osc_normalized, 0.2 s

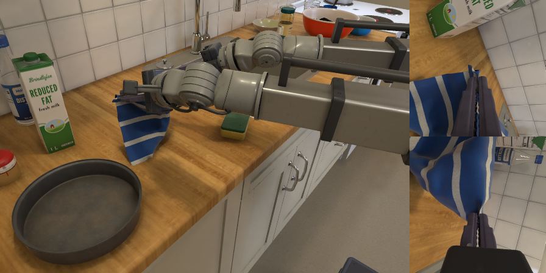R 791 246 1070, 85 33 -40, 36 18 92, 2. L 797 389 1065, 91 0 -42, 40 -29 87, 2. Camera 282 734 1398, 51 -62 -59, -76 -65 3

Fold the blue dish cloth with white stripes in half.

[0.093, -0.007, 0.093, 0.048, -0.104, -0.196, 1.00, 0.070, 0.028, 0.112, -0.144, -0.130, 0.053, 1.00]
